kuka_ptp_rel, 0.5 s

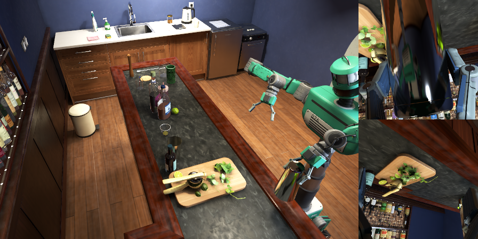R joints 111 54 99 134 -92 -77 54, 426 -174 1218, 51 31 -80, -51 86 0, 116. L joints 163 22 23 112 -68 -33 59, 563 260 1259, 65 0 -76, 0 100 0, 71. Torso joints 383. Base. Camera 1219 718 2069, -25 -74 -62, -95 32 -1

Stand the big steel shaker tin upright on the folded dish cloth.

R: PTP_REL {A1 -0.01, A2 0.01, A3 0.01, A4 -0.24, A5 0.11, A6 0.01, A7 -0.24}
L: PTP_REL {A1 5.43, A2 8.14, A3 6.84, A4 10.33, A5 -7.07, A6 -9.32, A7 8.92}
L: GRIP(50.4)
SET_torso({t1 -1.0})
